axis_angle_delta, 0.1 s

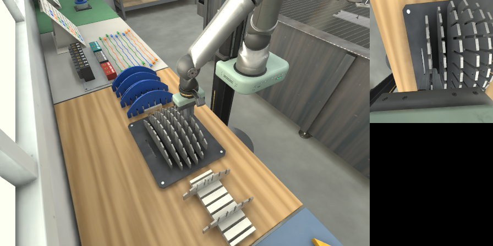R 178 -442 101, 1 0 -100, 1 -100 0, 5. Base. Camera 662 -721 674, -59 32 -74, 49 87 -2

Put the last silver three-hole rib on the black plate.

position: 0.0 0.1 -0.2; gripper: 0.0
